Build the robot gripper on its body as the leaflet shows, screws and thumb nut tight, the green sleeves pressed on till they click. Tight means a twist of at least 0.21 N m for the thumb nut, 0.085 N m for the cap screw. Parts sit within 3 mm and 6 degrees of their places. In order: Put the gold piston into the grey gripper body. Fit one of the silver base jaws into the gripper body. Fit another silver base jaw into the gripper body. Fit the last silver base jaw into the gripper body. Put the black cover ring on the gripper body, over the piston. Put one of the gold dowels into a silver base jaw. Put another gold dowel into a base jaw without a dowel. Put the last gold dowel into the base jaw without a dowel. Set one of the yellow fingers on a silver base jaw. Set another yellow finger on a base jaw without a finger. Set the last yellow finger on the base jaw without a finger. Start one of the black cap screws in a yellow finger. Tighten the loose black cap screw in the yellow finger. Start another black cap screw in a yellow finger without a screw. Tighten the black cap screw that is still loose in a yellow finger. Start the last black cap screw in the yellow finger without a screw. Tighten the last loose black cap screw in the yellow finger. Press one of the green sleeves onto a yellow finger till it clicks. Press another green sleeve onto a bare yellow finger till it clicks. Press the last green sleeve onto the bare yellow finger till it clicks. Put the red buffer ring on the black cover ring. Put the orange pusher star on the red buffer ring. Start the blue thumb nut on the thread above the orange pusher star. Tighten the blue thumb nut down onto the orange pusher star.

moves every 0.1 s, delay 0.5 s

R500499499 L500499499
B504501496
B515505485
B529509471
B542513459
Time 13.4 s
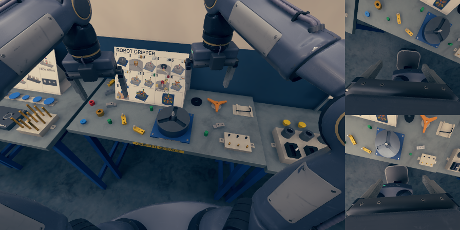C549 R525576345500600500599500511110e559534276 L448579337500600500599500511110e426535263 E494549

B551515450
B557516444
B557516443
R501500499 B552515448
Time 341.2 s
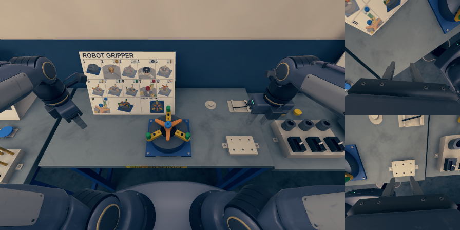C555 R574619326500600500600500501040e580534252 L414619325500600500573500431040e420534252 E500554

hold
hold
hold
hold
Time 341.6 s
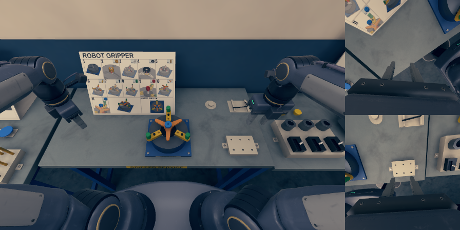C555 R574619326500600500600500501040e580534252 L414619325500600500573500431040e420534252 E500554

done
